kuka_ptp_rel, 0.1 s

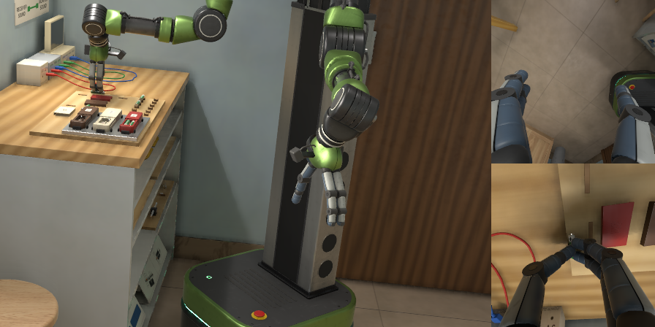R joints 31 5 88 -40 -98 -85, 396 -487 834, 1 0 -100, 64 77 0, 0, tips 0 -5 144, 12 6 147, -12 6 146. L joints 51 28 60 23 -115 33, 440 592 846, 10 7 -99, -16 -98 -9, 126, tips 0 75 145, 12 -74 147, -12 -74 147. Torso joints 701. Base. Camera 1445 1579 1413, -60 -73 -33, -79 60 10

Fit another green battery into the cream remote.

R: PTP_REL {A1 -0.04, A2 -0.05, A3 0.40, A4 -0.04, A5 -0.29, A6 -0.20}
L: PTP_REL {A1 0.01, A2 0.03, A3 -0.06, A4 0.00, A5 0.02, A6 -0.02}
